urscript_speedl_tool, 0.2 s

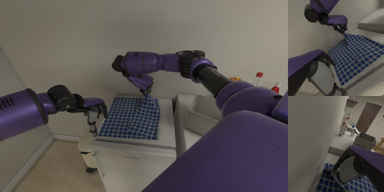R 17 590 926, 9 94 33, 97 0 -24, 0, tips 26 71 216, 29 95 217, 12 79 110, -18 75 98, -39 73 89. L -269 611 579, 7 100 -1, -14 0 -99, 86, tips 26 -5 218, 26 -158 220, 11 -76 128, -17 -70 114, -37 -69 103. Head -38 34. Camera 724, 1 57 82, 100 -1 0

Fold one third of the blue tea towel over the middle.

speedl(in_tool([0.000, 0.000, 0.000, 0.00, 0.00, 0.00]), a=5) # right
rq_move(255) # right
set_thumb([0.000, 0.000, 0.000]) # right
set_index([0.000, 0.000, 0.000]) # right
set_middle([0.000, 0.000, 0.000]) # right
set_ring([0.000, 0.000, 0.000]) # right
set_little([0.000, 0.000, 0.000]) # right
speedl(in_tool([0.068, -0.017, 0.011, 0.02, -0.08, 0.15]), a=5) # left
rq_move(141) # left
set_thumb([0.001, -0.050, -0.002]) # left
set_index([0.000, 0.051, -0.002]) # left
set_middle([0.000, 0.005, -0.001]) # left
set_ring([0.000, 0.000, 0.000]) # left
set_little([-0.005, 0.000, 0.003]) # left
set_head([0.00, 0.00])
